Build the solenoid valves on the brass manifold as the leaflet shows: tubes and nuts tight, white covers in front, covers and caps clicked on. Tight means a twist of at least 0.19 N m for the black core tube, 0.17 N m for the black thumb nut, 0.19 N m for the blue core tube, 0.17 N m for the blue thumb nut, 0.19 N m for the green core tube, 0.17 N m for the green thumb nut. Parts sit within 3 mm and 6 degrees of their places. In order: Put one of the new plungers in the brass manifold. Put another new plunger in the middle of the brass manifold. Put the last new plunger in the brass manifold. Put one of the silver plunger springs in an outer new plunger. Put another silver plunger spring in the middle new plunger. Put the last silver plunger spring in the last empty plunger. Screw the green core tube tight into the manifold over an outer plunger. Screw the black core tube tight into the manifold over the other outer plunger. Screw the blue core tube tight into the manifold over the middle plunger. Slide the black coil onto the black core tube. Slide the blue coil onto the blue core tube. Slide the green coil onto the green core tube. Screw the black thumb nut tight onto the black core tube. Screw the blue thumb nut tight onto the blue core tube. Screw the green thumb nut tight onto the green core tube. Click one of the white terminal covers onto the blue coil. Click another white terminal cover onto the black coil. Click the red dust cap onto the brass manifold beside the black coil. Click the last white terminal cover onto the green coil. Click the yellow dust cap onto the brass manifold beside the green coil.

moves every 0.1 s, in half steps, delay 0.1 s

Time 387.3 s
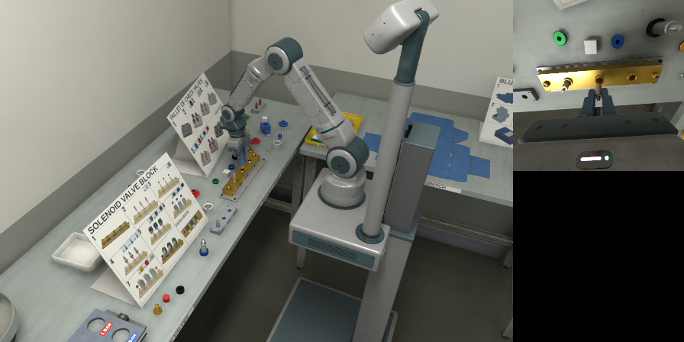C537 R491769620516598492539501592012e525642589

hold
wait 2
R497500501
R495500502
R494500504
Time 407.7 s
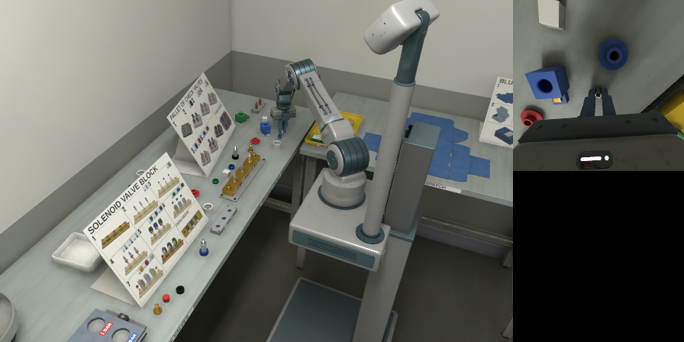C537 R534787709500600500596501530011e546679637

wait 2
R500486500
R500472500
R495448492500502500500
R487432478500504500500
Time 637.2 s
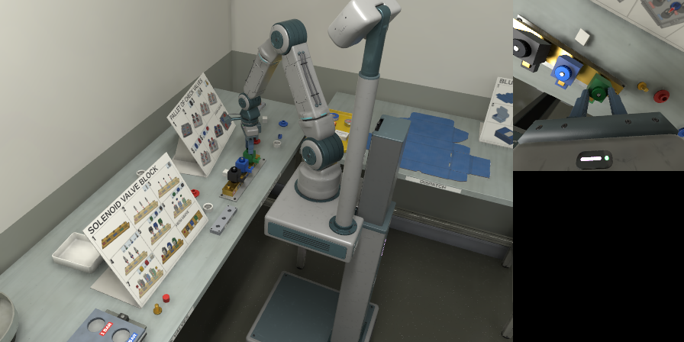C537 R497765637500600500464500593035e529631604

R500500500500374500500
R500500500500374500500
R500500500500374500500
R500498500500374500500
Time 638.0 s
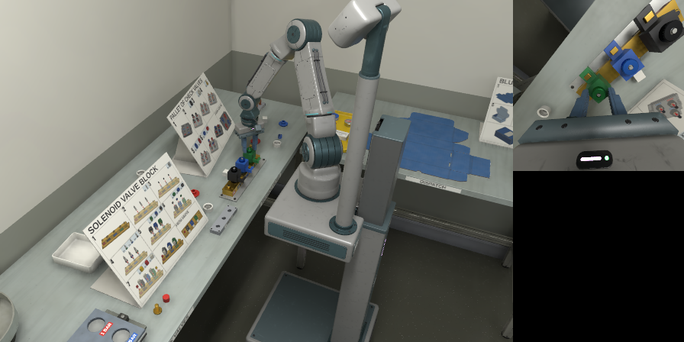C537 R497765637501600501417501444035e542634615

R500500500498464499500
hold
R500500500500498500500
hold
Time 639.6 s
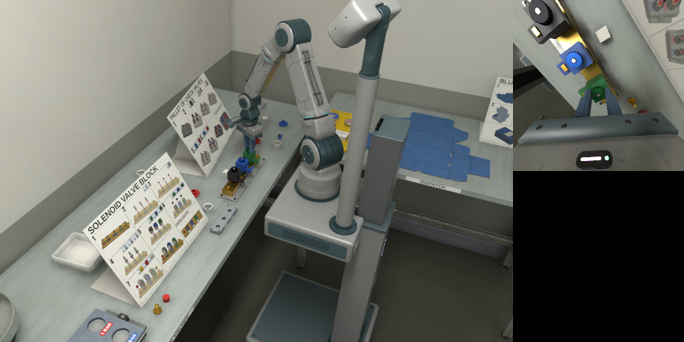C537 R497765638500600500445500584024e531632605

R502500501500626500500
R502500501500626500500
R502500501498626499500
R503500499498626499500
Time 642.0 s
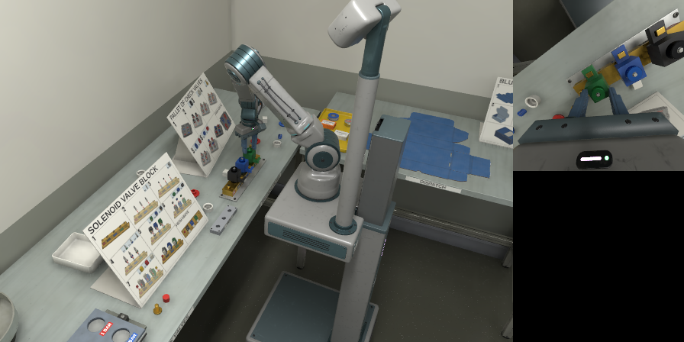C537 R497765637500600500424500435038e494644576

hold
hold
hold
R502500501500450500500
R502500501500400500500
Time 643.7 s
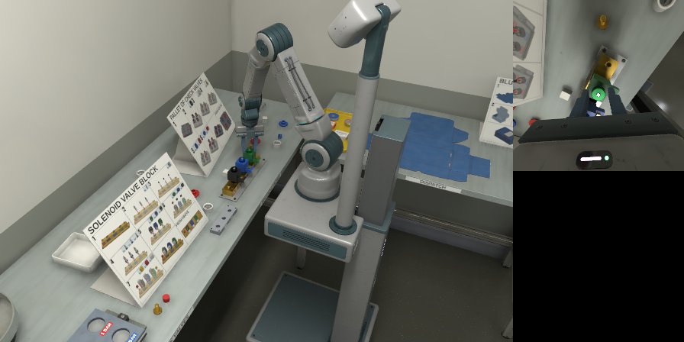C537 R497766637500600500597500525035e517633594

R500500500500374500500
R500500500500374500500
R500500500500374500500
R500500500500374500500
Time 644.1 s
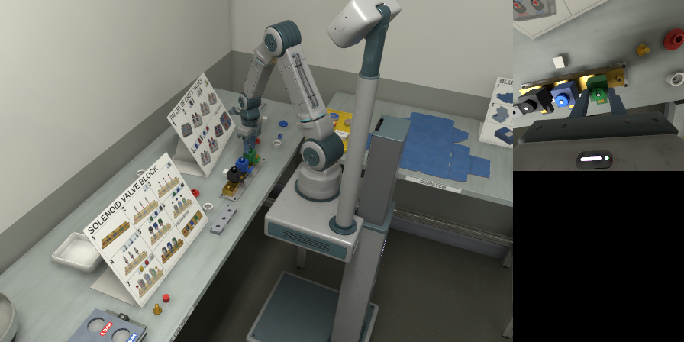C537 R497765637500600500540500592035e523632599

R500500500500374500500
R500500500500374500500
R500500500500374500500
R500500500500374500500
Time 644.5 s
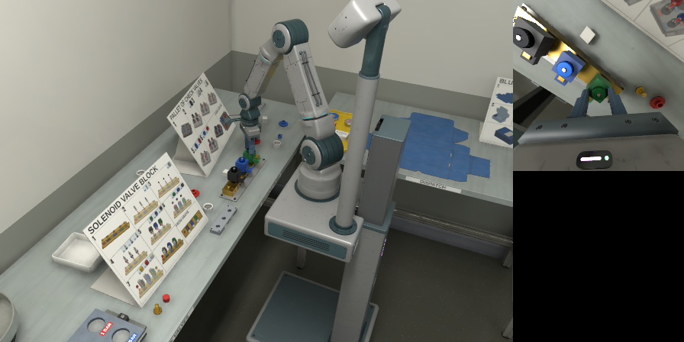C537 R497766638500600500453500588035e529632604

R500500500500374500500e526504522
R500500500500374500500e526504522
R500500500500374500500e528506523
R500500500500374500500
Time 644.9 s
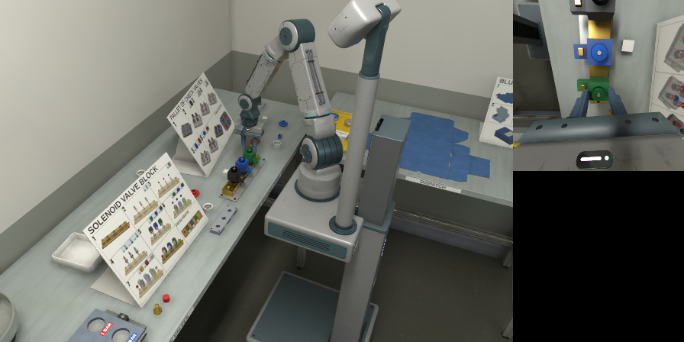C537 R497765638501600500402501518035e535632609

R500500500500374500500
R500500500500380500500
R502500501500402500500
R500500500500430500477
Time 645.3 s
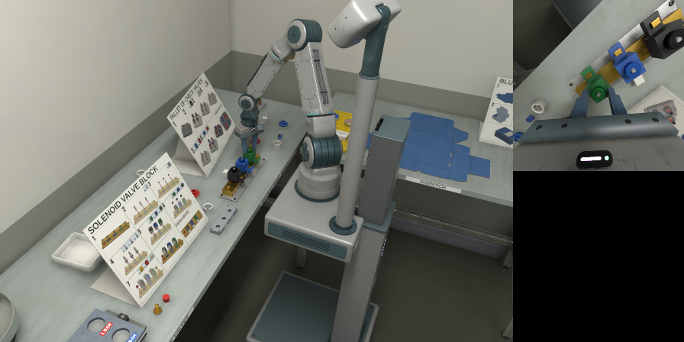C537 R497765638501600501422501437035e542634615

R500500500500464500500
R500500500500488500500
hold
hold
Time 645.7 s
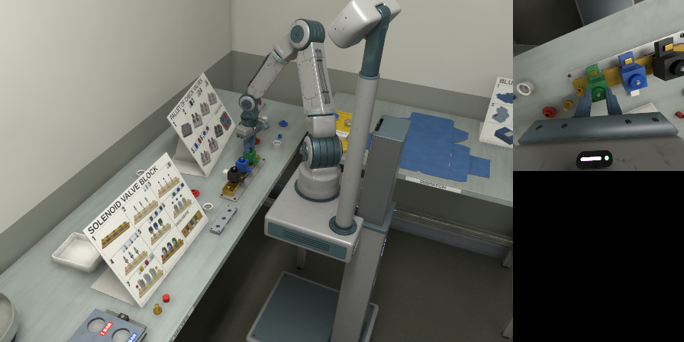C537 R497765637500600501439501421025e544635617

hold
R500500500500548500500
R500500500500596500500
R500500500500622500500
R500500500500624500500
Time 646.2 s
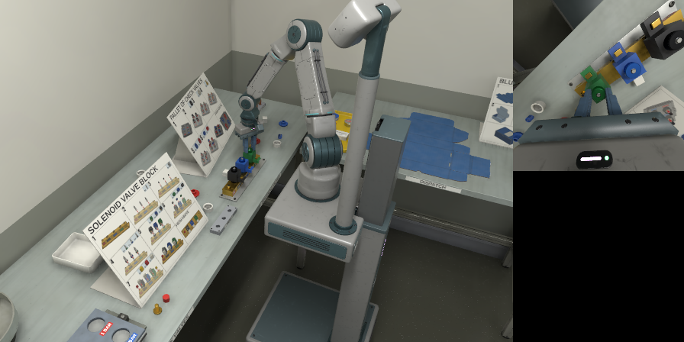C537 R497766637501600500412501453025e542634615

R500500500500622500500
R500500500500622500500
R500500500500622500500
R502500501500622500500
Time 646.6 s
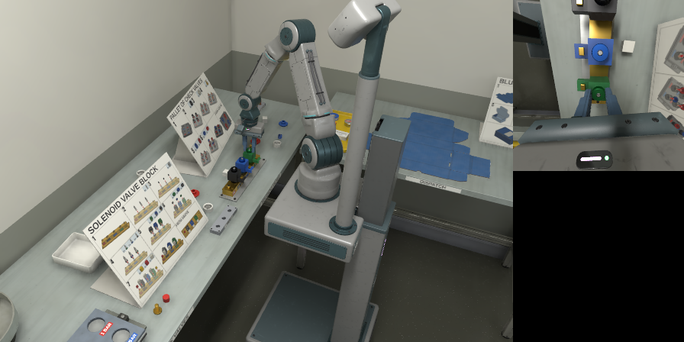C537 R497766638500600500407501538025e535633610

R502500501500622500500
R502500501500622500500
R502500501500622500500
R500500500501622498500
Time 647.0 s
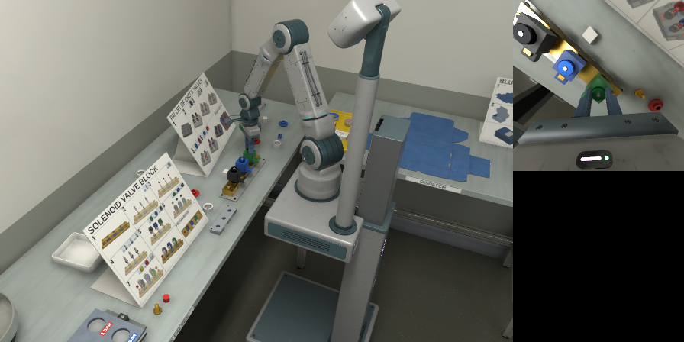C537 R497766638500600499469501595025e530632605

R500500500501622498500
R500500500500622500500
R500500500500622500500
R500500500500622500500
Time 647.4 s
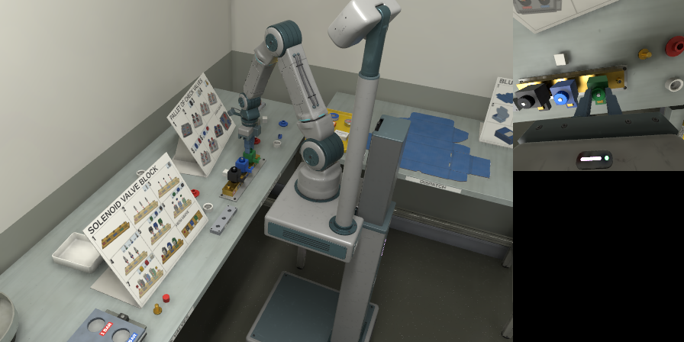C537 R497766637499600499553501585025e524632600

R502500501500622500500
R502500501500624500500e462506469
R500500500500624500500e460508469
R500500500500622500500e463508472
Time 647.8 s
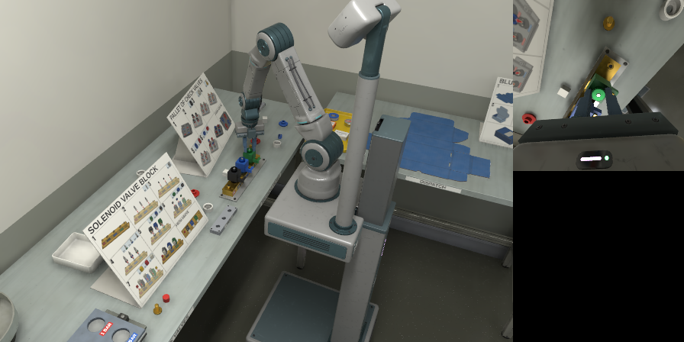C537 R497766637499600500599501514025e517633595

R500500500500622500500e467510473
R500500500500622500500
R500500500500622500500
R500500500500622500500
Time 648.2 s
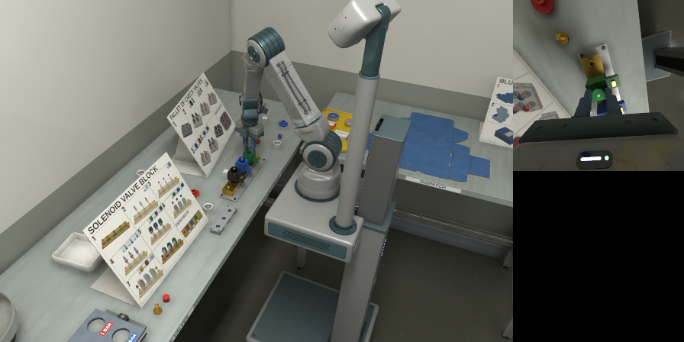C537 R497766637499600500574501433025e510635589

R500500500501622498500
R500500500501622498500
R500500500500622500500
R500500500500622500500
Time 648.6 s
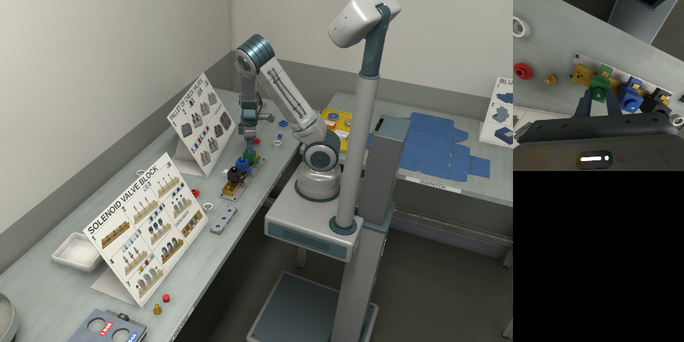C537 R497766637500600500497500400025e502638583

R500500500500622500500
R500500500500618500500
R500500500500594500500
R503500499501566498500
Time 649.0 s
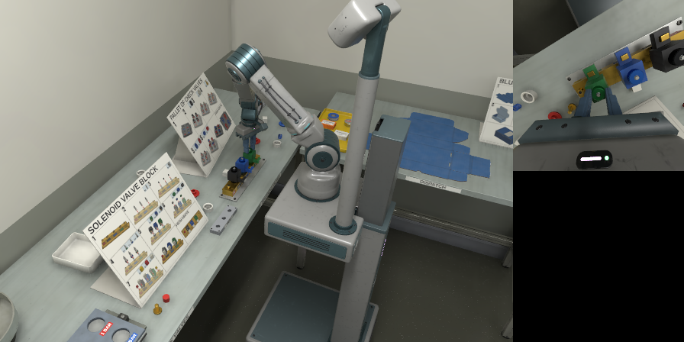C537 R497766638500600500424500435025e495643577

R503500499501536498500
R500500500
hold
hold
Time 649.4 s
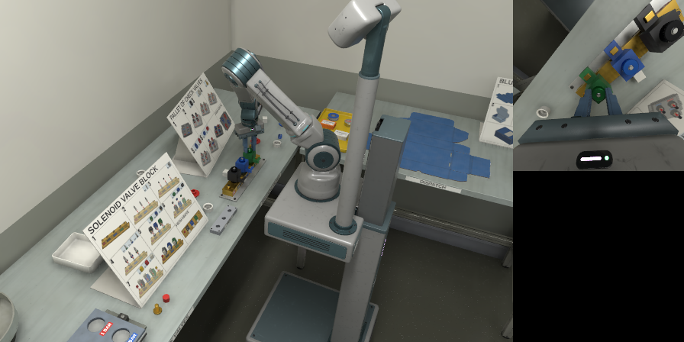C537 R497766637501600500412501453025e492646574

R500500500500524500500
R500500500500546500500
R500500500500554500500
R502500501500550500500
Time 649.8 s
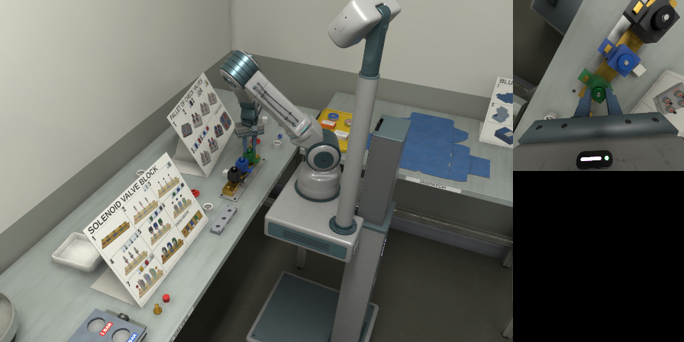C537 R497766637501600500404501472025e490647573

R502500501500532500500
hold
hold
R500500500500516500500
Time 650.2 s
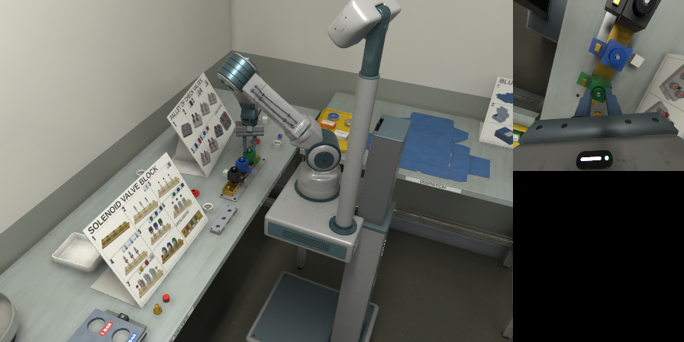C537 R497766638500600500401500490024e488649572

R500502500500528500500
R500502500500532500500
R500502500500526500500
R500500500500516500500
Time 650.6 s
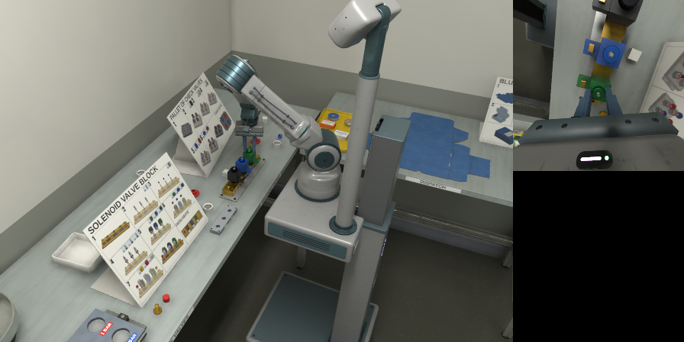C537 R497766638500600500400500506025e487650571

hold
hold
R500500500500502500515
R500500500500502500513
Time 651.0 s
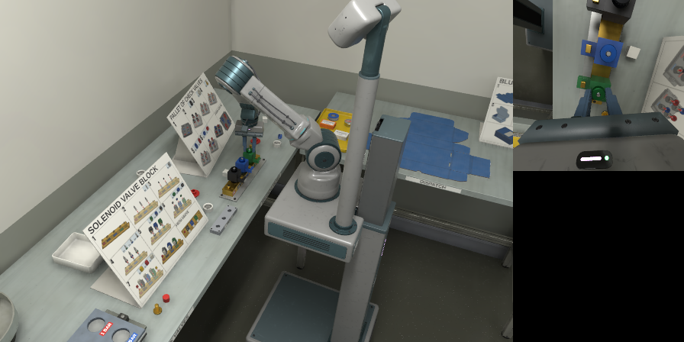C537 R497766638500600500401500511026e487651570

hold
hold
R502498501
R502488507500496500500
R500474517500492500500
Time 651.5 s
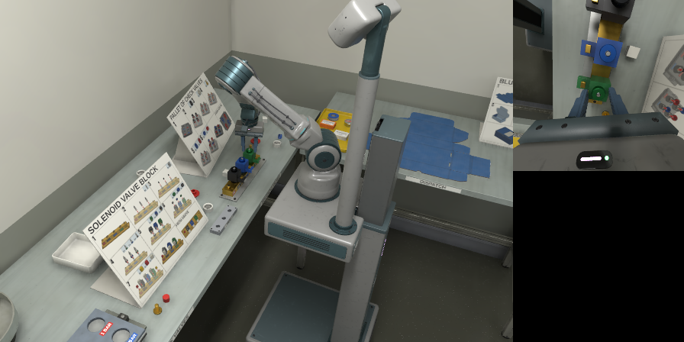C537 R497766638500600500401500511038e487651570

R500460542502480501500
R503454569504466499504
R507464603506452500500
R511482623506442500500
